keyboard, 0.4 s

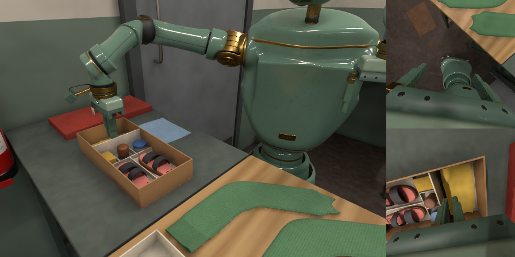R -241 354 627, 0 100 0, -69 0 73, 12. L 423 231 519, 0 100 0, -93 0 36, 110. Base. Camera 414, 0 47 88, 100 0 0

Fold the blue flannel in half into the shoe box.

R> d27 r44 w27 q1 z24
